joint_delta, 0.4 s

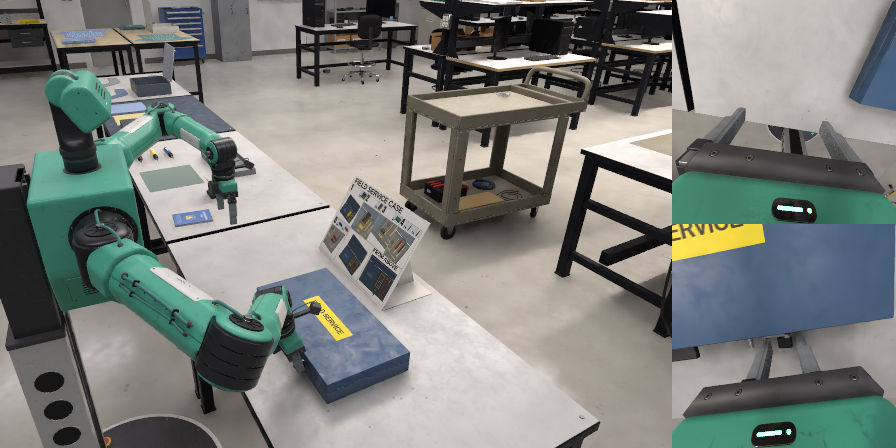R joints 90 69 -122 130 -127 60 -113, 444 -314 44, 26 2 -97, 9 -100 0, 36. L joints 99 57 -97 132 -85 88 79, 422 223 223, -1 0 -100, 8 -100 0, 110. Torso joints 692. Base. Camera 113 -1226 942, 38 80 -46, 91 -42 2

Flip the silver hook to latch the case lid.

R477489497485478485511496 L500500500500500500500500 B500500500
